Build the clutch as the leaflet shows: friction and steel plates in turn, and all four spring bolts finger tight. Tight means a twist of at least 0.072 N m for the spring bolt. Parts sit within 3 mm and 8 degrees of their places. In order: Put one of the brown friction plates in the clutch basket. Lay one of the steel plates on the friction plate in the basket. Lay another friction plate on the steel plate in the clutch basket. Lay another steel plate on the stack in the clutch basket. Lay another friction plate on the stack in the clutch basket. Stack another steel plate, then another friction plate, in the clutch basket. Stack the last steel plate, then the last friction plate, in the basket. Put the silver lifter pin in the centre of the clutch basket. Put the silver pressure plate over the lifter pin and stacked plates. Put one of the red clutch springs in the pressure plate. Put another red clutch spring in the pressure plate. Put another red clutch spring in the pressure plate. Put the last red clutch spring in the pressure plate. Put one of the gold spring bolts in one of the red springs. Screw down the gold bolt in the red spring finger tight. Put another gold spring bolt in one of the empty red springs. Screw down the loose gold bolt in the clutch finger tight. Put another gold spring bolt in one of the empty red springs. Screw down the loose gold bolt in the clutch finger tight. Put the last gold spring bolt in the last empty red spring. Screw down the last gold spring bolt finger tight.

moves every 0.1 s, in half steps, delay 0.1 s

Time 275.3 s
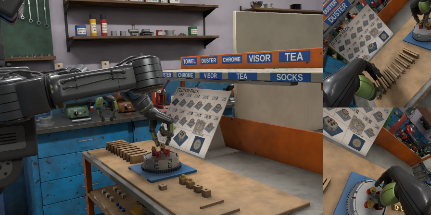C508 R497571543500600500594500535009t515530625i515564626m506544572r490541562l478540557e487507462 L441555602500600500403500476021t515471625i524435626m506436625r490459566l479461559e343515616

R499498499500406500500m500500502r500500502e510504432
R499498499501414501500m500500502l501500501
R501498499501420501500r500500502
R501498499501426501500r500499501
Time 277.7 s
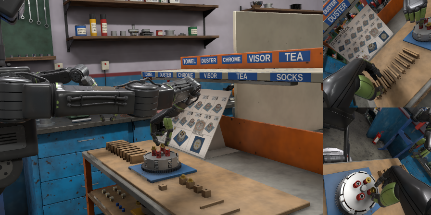C508 R496571544500600500407500536008t515530625i515563626m506543574r490540566l479539560e483523475 L441555602500600500403500476021t515471625i524435626m506436625r490459566l479461559e343515616

Rt500506500
Rt500506500i501493500
Rt500501499i501493499
R497500497t500506498i501493498
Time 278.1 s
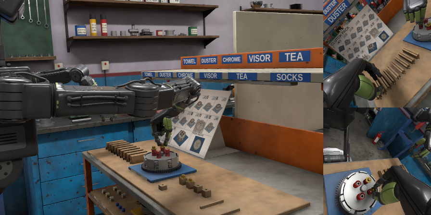C508 R496571544500600500407500536001t515534625i516557627m506543574r490540566l479539560e483523475 L441555602500600500403500476021t515471625i524435626m506436625r490459566l479461559e343515616

Rt501513496i502488495m500500497r500500498l500501498
R500500497500520500500t502520493i503484492r500500497l501500497
R502500496500550500500i503484493m500500497l501501497
R502500496501574499500t502520493m500500497r500500497l501501497e529510412
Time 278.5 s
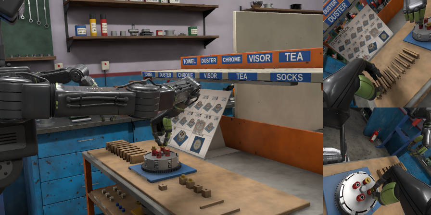C508 R497571544500600499415500552000t515535624i517555625m506543571r490540563l479539557e486525468 L441555602500600500403500476021t515471625i524435626m506436625r490459566l479461559e343515616

R502500496501590499500i502483493m500500497r500500497
R502500496500594500500m500500497r500500497l500500498
R500500497500590500500e512482431
R500502497501586499500t503518494m500500497r500500497l500500498
